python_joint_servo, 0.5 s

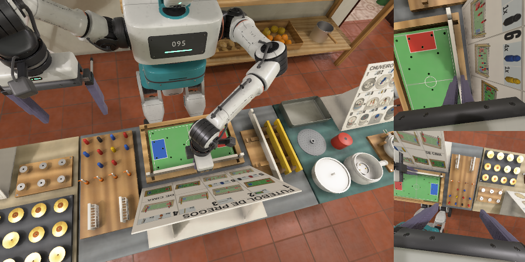R joints -21 137 46 85 -46 106 -151, 404 -314 292, 0 0 -100, 0 -100 0, 128. L joints 109 3 -113 67 116 -79 148, 518 -3 25, 0 1 -100, 100 0 0, 9. Torso joints 255. Base. Camera 732 -116 747, -43 18 -89, 23 97 8
right.servo_j([-0.366, 2.397, 0.807, 1.483, -0.806, 1.844, -2.630])
right.gripper.move(0.128)
left.servo_j([1.903, 0.044, -1.967, 1.170, 2.029, -1.382, 2.587])
left.gripper.move(0.009)
torso.move(0.255)
base.move(0.000, 0.000, 0.000)

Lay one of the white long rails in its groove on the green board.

right.servo_j([-0.367, 2.397, 0.807, 1.481, -0.806, 1.844, -2.631])
left.servo_j([1.891, 0.042, -1.970, 1.169, 2.022, -1.373, 2.588])
left.gripper.move(0.000)
